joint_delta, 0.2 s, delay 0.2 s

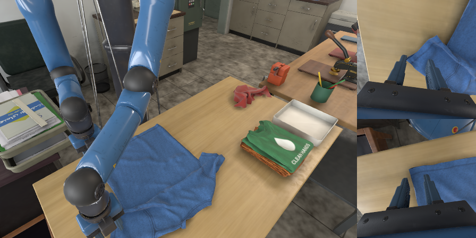R joints -30 -2 107 0 -104 -11, 372 -47 44, 0 0 -100, -65 76 1, 32. L joints -15 38 48 -2 -85 56, 631 74 44, 2 3 -100, -66 75 1, 42. Torso joints 724. Base. Camera 849 257 650, -75 1 -66, 1 100 0

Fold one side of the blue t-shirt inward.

R502498451500552494500 L512561329516605487502 B500500500
